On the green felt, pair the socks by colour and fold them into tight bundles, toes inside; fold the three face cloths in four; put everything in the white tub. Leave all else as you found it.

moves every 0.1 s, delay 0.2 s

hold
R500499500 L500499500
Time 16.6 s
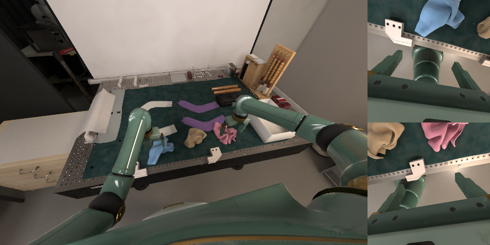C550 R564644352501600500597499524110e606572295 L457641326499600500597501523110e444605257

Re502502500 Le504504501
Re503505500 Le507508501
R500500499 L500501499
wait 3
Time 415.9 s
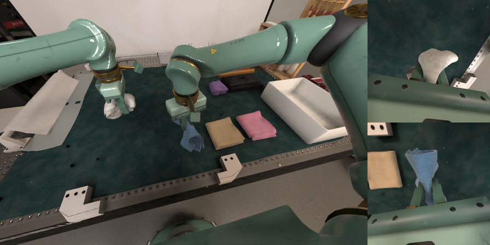C550 R502586319502600501412502452016e572517315 L445580330499600502526502403018e397526277

R515484511500487501500 L511498494
R516485511501486501500 L511498494
R516485511501485501500 L511497494
R516485512501485501500 L512497493
R517486513501485500500 L513498492
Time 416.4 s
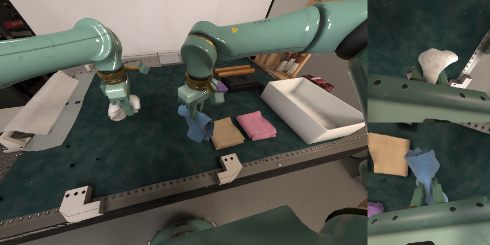C550 R510578325500600502426501433015e581512311 L450579328499600502526502403018e398525278

R517487513502485500500 L514498493
R516487512502484500500 L514498493
R517488512501484500500 L514498493
R518489512501485500500 L514498493
R518490513501485500500 L515498493
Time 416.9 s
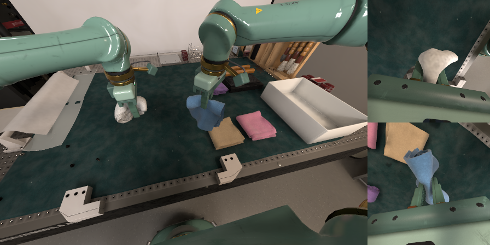C550 R518571332498600504448502415014e588510307 L457578324499600502526502403018e401523280

R518491513501485499500 L515498492
R518492514501485499500 L515499492
R518491514502485499500 L516499492
R519491514502485499500 L517499492
R520492515501485499500 L518498492
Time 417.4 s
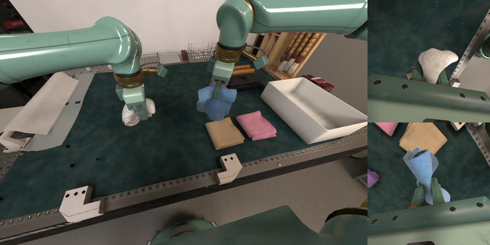C550 R527566339498600504472503404014e594508304 L465578321499600502526502403018e405521281

R519494515501484499500 L519498492
R519494516501484499500 L520498492
R519494515502484499500 L520498491
R520495515502484499500 L520498491
R521496515501484499500e505497495 L521498491
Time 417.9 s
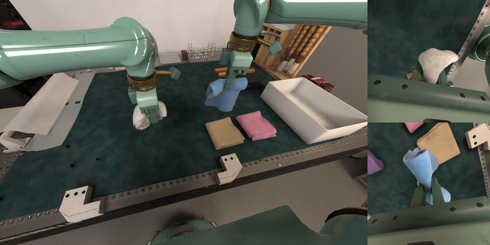C550 R537563347497600505500505400013e598508301 L475577317499600502526502403018e412519284

R520496515501485498500 L521499492
R513497509501490499500 L513499495
R505499503
L500499499
hold
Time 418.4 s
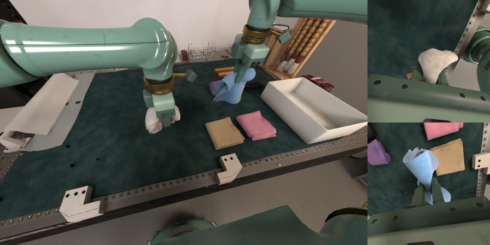C550 R546561354497600506523507403013e600507299 L483577314499600502526502403018e417518285

hold
R500499499501499500500
hold
hold
hold
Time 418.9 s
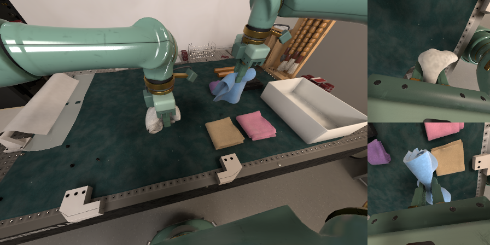C550 R546561354498600507523507403013e600507299 L483576314499600502526502403018e417518285

hold
hold
hold
hold
hold
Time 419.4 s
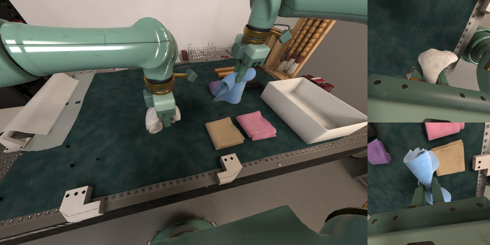C550 R546561354498600507523508403013e600507299 L483576314499600502526502403018e417518285

hold
hold
hold
hold
hold
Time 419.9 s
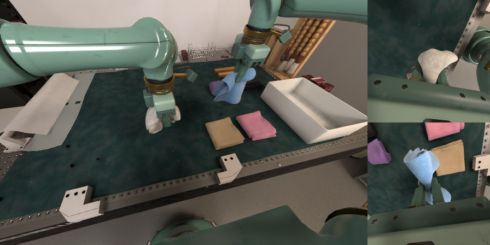C550 R546561354498600507523508403013e600507299 L483576314499600502526502403018e417518285

hold
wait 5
B500498500
B501496500
B501495500
B501494500
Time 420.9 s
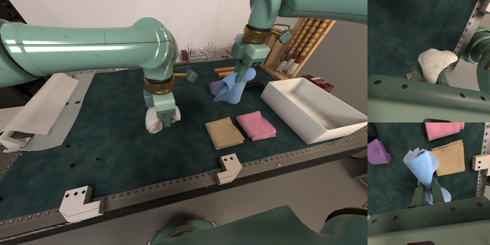C550 R546561354498600507523508403013e600507299 L483576314499600502526502403018e417518286

B501492501
B501491501
B502491500
B502490500
B502490500
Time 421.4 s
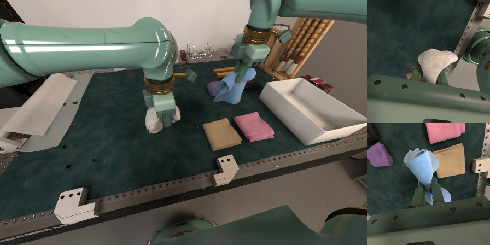C550 R546561354498600507523508403013e600507299 L483576314499600502526502403018e417518286

B501489501
B501489501
B502489501
B502490500
B502490500
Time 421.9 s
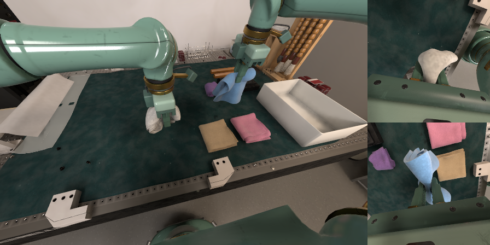C550 R546561354498600507523508403013e600507300 L483576314499600502526502403018e417518286

B501491500
B501492500
B501493500
B501493501
B501494501
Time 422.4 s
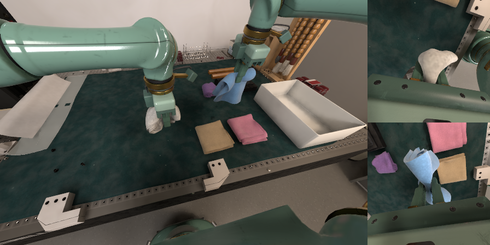C550 R546561354498600507523508403013e600507299 L483576314499600502526502403018e417518286

B501496500
hold
B500499500
hold
B500498500
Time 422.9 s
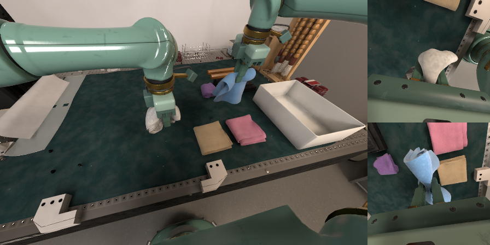C550 R546561354498600507523508403013e600507299 L483576314499600502526502403018e417518285

B501497500
B501495500
B501494500
B501493501
B501492501
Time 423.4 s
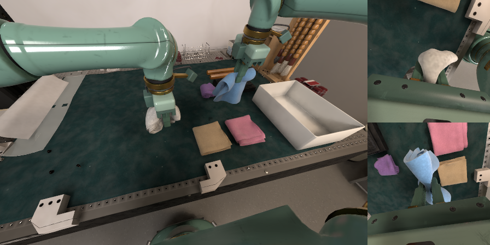C550 R546561354498600507523508403013e600507299 L483577314499600502526502403018e417518285

B501491500
B502490500
B502490500
B502489501
B502489501
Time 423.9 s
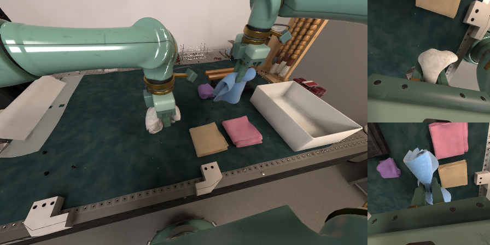C550 R546561354498600507523508403013e600507299 L483576314499600502526502403018e417518285

B501489500
B501490500
B502490501
B502491501
B501491500
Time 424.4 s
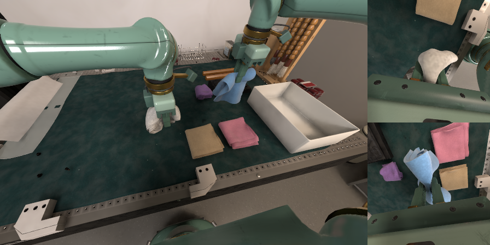C550 R546561354498600507523508403013e600507300 L483576314499600502526502403018e417518286

B501492500
B501494500
B501495500
B501496500
hold
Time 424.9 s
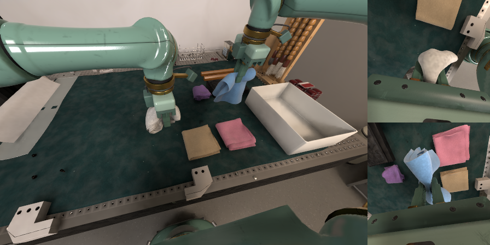C550 R546561354498600507523508403013e600507299 L483576314499600502526502403018e417518285

B500499500
hold
B500498500
B500496500
B501495500
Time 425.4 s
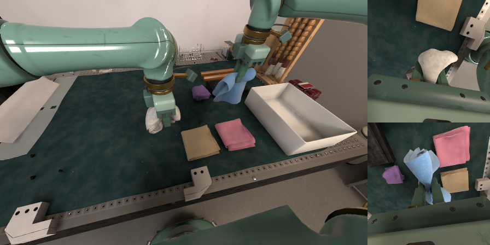C550 R546561354498600507523508403013e600507299 L483576314500600502526502403018e417518286

B501495501
B501494501
B501492500
B502491500
B502490500
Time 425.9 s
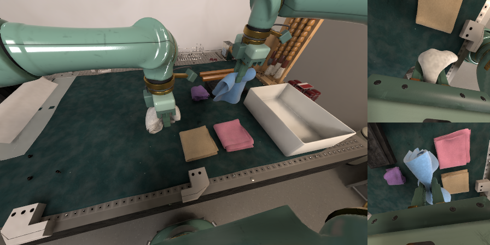C550 R546561354498600507523508403013e600507299 L483576314500600502526502403018e417518285

B502490501
B501489501
B501489500
B502489500
B502489500
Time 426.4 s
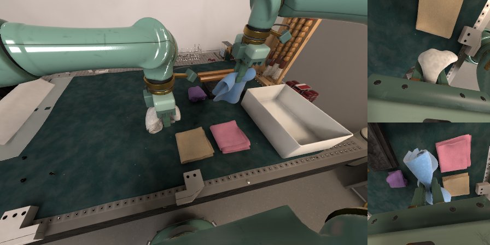C550 R546561354498600507523508403013e600507299 L483576314499600502526502403018e417518285

B502490501
B501490501
B501491500
B501492500
B502493500
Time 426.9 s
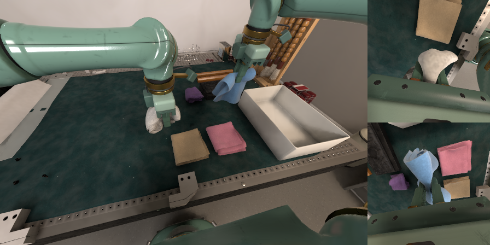C550 R546561354498600507523508403013e600507299 L483576314499600502526502403018e417518285

B501493501
B501494500
B501496500
B500498500
hold
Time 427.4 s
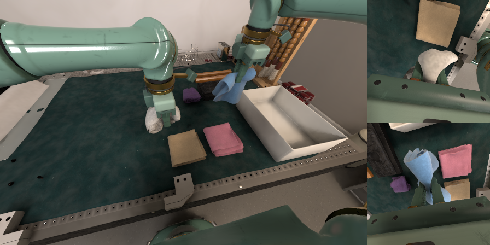C550 R546561354497600507523508403013e600507299 L483576314499600502526502403018e417518286

B500499500
B501498500
B501497500
B501496500
B501494500
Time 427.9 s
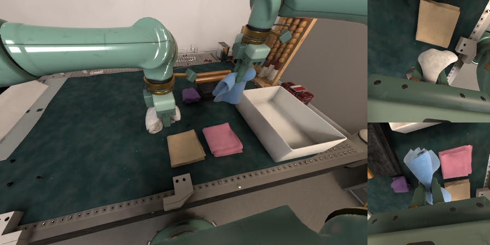C550 R546561354498600507523508403013e600507299 L483577314499600502526502403018e417518285

B501493501
B501492501
B501491500
B501490500
B502490501
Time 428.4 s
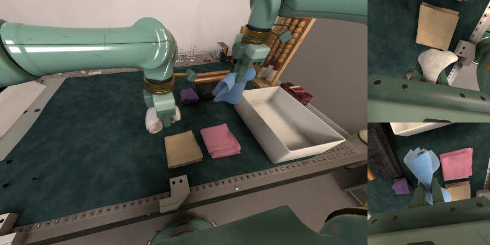C550 R546561354498600507523508403013e600507299 L483577314499600502526502403018e417518285

B502490501
B502489500
B502489500
B502490500
B501490501
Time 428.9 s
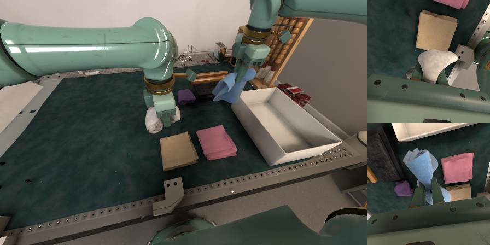C550 R546561354498600507523508403013e600507299 L483576314499600502526502403018e417518285

B501490501
B501491500
B501492500
B501493500
B501495500
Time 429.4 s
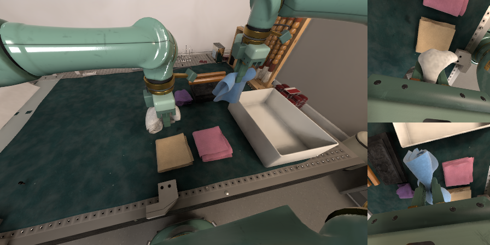C550 R546561354497600507523508403013e600507299 L483576314499600502526502403018e417518285

B501496500
hold
B500498500
hold
B500498501
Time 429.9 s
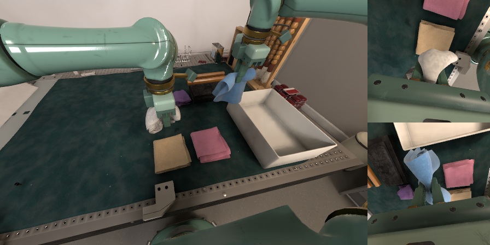C550 R546561354498600507523508403013e600507299 L483577314499600502526502403018e417518285

B501497501
B501496500
B501495500
B501493500
B501492500
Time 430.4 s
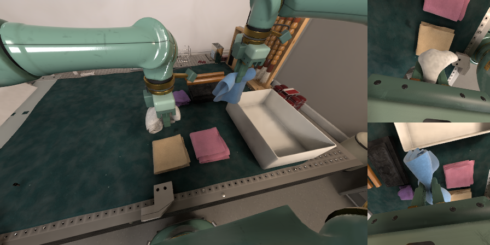C550 R546561354498600507523508403013e600507299 L483577314499600502526502403018e417518285

B501491500
B502491501
B502490501
B502490500
B502489500
